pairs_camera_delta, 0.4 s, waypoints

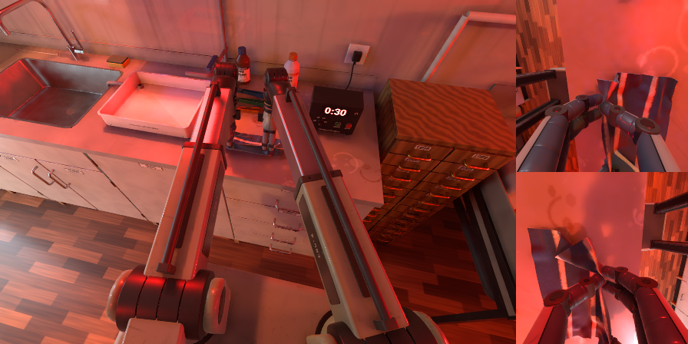R 40 -90 852, -5 73 68, -20 66 -73, 0, tips 0 -6 144, 12 7 146, -12 6 146. L -104 -109 862, -5 74 67, 28 -64 72, 0, tips 0 6 144, 12 -7 145, -12 -7 145. Camera 1615, 0 -57 -82

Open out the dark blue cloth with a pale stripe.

R: position x=-4 y=+22 z=+0 rotation rx=-4.8 ry=-0.7 rz=+0.5 thumb thumb_x=+0 thumb_y=+3 thumb_z=-1 index index_x=+0 index_y=-3 index_z=-1 middle middle_x=+0 middle_y=-3 middle_z=-1 | L: position x=-4 y=+22 z=+0 rotation rx=-4.5 ry=-0.7 rz=+0.5 grip=+1 thumb thumb_x=+0 thumb_y=-3 thumb_z=-1 index index_x=+0 index_y=+2 index_z=-1 middle middle_x=+0 middle_y=+2 middle_z=-1
